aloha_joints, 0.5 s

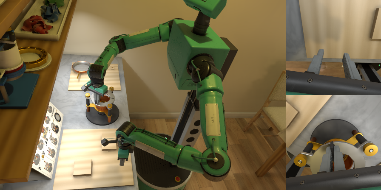R joints 66 9 -78 85 66 -95 18, 570 51 162, 0 -1 -100, 81 -58 0, 5. L joints 30 72 -52 115 66 -79 30, 445 409 101, 0 0 -100, -17 -99 0, 42. Torso joints 802. Base. Camera 562 965 1015, -21 -73 -65, -98 15 14
[0.531, 1.251, -0.908, 2.015, 1.158, -1.386, 0.531, 0.38, 1.158, 0.163, -1.363, 1.488, 1.148, -1.666, 0.316, 0.04, 0.802, 0.000, 0.000, 0.000]

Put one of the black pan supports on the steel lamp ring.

[0.531, 1.252, -0.908, 2.015, 1.158, -1.386, 0.530, 0.38, 1.149, 0.161, -1.368, 1.481, 1.139, -1.656, 0.312, 0.00, 0.802, 0.000, 0.000, 0.000]
